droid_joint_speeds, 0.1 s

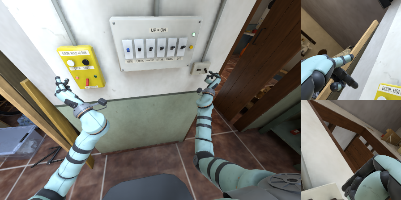R joints 25 4 30 90 -136 -18 -157, 572 -457 1202, 97 -4 25, -17 -82 54, 0, tips 18 37 67, 14 40 105, 5 37 62. L joints 21 20 -26 124 -57 -88 150, 467 241 1278, 97 14 22, 24 -80 -56, 0, tips 42 -74 76, 13 -48 107, 5 -37 62. Torso joints 364. Camera 89 -14 1500, 71 -12 -69, -16 -99 0

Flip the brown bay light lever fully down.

[-0.50, -0.34, 0.00, 0.79, -0.02, 0.30, -0.16, 1.00, 0.000, 0.000, 0.000, 0.000, 0.000, 0.000, 0.000, 0.000, 0.000, 0.00, 0.00, 0.00, -0.01, 0.00, 0.00, 0.00, 1.00, 0.010, -0.010, 0.010, -0.003, -0.009, 0.004, 0.000, 0.000, 0.000, 0.000]
